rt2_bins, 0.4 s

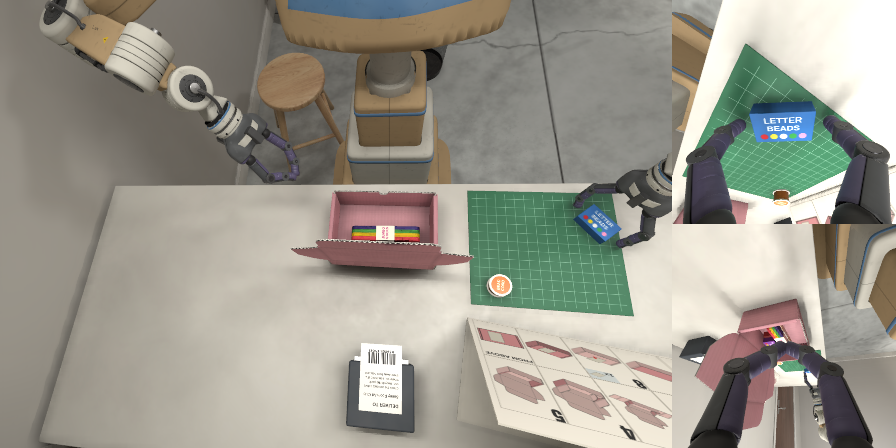R 342 -186 970, 19 52 -83, -94 35 1, 0, tips 0 -4 146, 0 7 147. L 376 441 825, 13 -17 -98, 78 62 0, 92, tips 0 55 146, 0 -53 147. Base. Camera 659 20 1573, -33 -16 -93, -8 99 -15

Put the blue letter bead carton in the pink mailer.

0 128 128 128 128 128 128 255 128 128 128 128 128 128 128 128 128 128 128 128 91 128 124 128 128 134 128 128 128 128
